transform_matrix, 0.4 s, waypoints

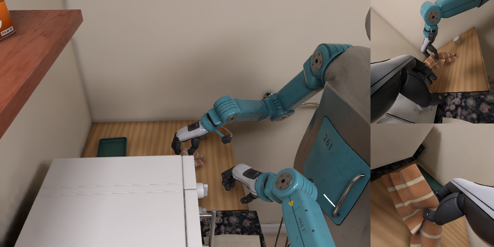R 452 -275 1005, 17 -2 -99, 98 -11 17, 5, tips 15 35 124, 21 54 125, 4 55 125. L 333 -43 1068, 13 -22 -97, -49 84 -26, 35, tips 15 -21 124, 21 -72 125, 4 -71 125. Base. Camera 542 472 1704, -10 -79 -60, -99 13 0
right matrix: 0.108 0.980 0.165 0.452 0.994 -0.106 -0.021 -0.275 -0.003 0.167 -0.986 1.005; gripper: 0.005; thumb: 0.015 0.035 0.124; index: 0.021 0.054 0.125; middle: 0.004 0.055 0.125
left matrix: -0.864 -0.486 0.134 0.333 -0.504 0.835 -0.220 -0.043 -0.005 -0.257 -0.966 1.068; gripper: 0.035; thumb: 0.015 -0.021 0.124; index: 0.021 -0.072 0.125; middle: 0.004 -0.071 0.125
base: 0.000 0.000 0.000

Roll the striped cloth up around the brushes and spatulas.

right matrix: 0.100 0.988 0.117 0.452 0.995 -0.099 -0.013 -0.272 -0.002 0.118 -0.993 0.993; gripper: 0.003; thumb: 0.015 0.036 0.124; middle: 0.004 0.054 0.124
left thumb: 0.015 -0.021 0.125; middle: 0.004 -0.072 0.125
